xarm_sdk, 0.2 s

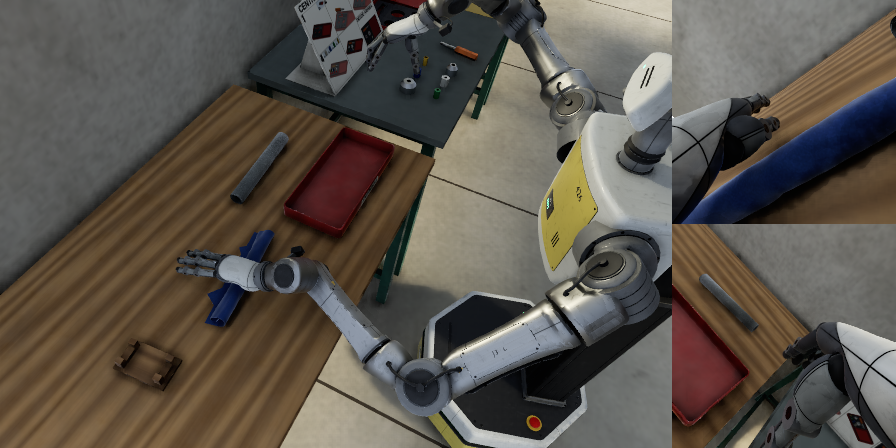R 540 -378 1068, 0 0 -100, 100 0 0, 104, tips 9 -10 133, 25 112 135, 7 113 135, -11 113 131. L 851 199 806, 40 -4 -92, -91 10 -40, 42, tips 30 -101 105, 29 -155 105, 5 -165 110, -19 -157 106. Base. Camera 534 755 1803, 7 -62 -78, -98 -17 5
right.set_servo_cartesian([539.6, -378.5, 1068.1, -179.8, -0.1, 90.0])
right.set_gripper_position(850)
right.move_thumb(8.8, -9.9, 133.1)
right.move_index(24.9, 112.2, 134.9)
right.move_middle(6.5, 112.7, 135.3)
right.move_ring(-11.4, 113.1, 131.4)
left.set_servo_cartesian([850.6, 199.2, 806.2, -156.2, 0.0, -96.2])
left.set_gripper_position(347)
left.move_thumb(29.6, -101.5, 104.6)
left.move_index(29.0, -154.8, 104.6)
left.move_middle(4.8, -165.4, 110.3)
left.move_ring(-19.3, -156.6, 105.7)
base.move(0.0, 0.0, 0.0)

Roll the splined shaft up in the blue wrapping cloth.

right.set_servo_cartesian([539.2, -378.5, 1068.2, -179.9, -0.1, 90.0])
left.set_servo_cartesian([835.0, 201.2, 821.6, -155.7, -0.2, -96.3])
left.set_gripper_position(326)
left.move_thumb(30.4, -103.9, 102.3)
left.move_index(28.9, -154.7, 104.7)
left.move_middle(5.0, -165.3, 110.5)
left.move_ring(-19.3, -156.8, 105.8)
base.move(0.0, -0.1, 0.0)
